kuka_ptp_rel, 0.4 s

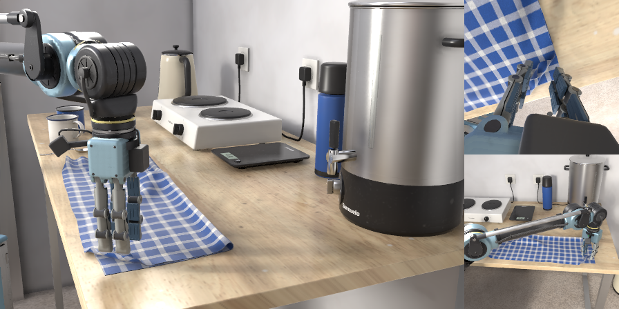R joints 19 44 88 0 89 -31, 1096 -288 930, 0 1 -100, 20 -98 -1, 38. Camera 1556 -955 1273, -36 89 -26, 93 38 0

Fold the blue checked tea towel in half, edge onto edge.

PTP_REL {A1 -0.49, A2 0.04, A3 0.13, A4 -0.01, A5 -0.49, A6 9.45}
GRIP(18.0)
